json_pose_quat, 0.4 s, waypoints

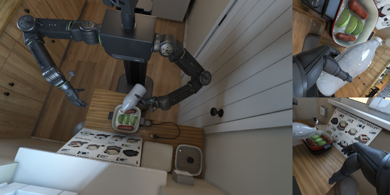R 383 -227 195, -17 38 -91, 91 41 0, 81, tips 13 -10 103, 18 89 104, 3 89 105, -10 90 102, -24 88 86. L 325 80 151, -33 -94 -2, -20 5 98, 73, tips 13 2 106, 17 -84 106, 3 -83 105, -11 -83 102, -24 -79 90. Base. Camera 581 132 1007, -30 1 -95, -15 99 6
{"right": {"position": [0.383, -0.227, 0.195], "rotation": [0.180, -0.533, -0.819, -0.116], "gripper": 0.081, "thumb": [0.013, -0.010, 0.103], "index": [0.018, 0.089, 0.104], "middle": [0.003, 0.089, 0.105], "ring": [-0.010, 0.090, 0.102], "little": [-0.024, 0.088, 0.086]}, "left": {"position": [0.325, 0.080, 0.151], "rotation": [0.700, 0.686, -0.192, -0.048], "gripper": 0.073, "thumb": [0.013, 0.002, 0.106], "index": [0.017, -0.084, 0.106], "middle": [0.003, -0.083, 0.105], "ring": [-0.011, -0.083, 0.102], "little": [-0.024, -0.079, 0.090]}, "base": [0.000, 0.000, 0.000]}

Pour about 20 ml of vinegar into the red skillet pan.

{"right": {"position": [0.382, -0.227, 0.195], "thumb": [0.013, -0.011, 0.103], "little": [-0.023, 0.087, 0.086]}, "left": {"position": [0.341, 0.094, 0.173], "rotation": [0.683, 0.682, -0.239, 0.107], "gripper": 0.058, "thumb": [0.014, -0.029, 0.106], "index": [0.017, -0.066, 0.108], "middle": [0.003, -0.071, 0.105], "ring": [-0.010, -0.078, 0.103]}}
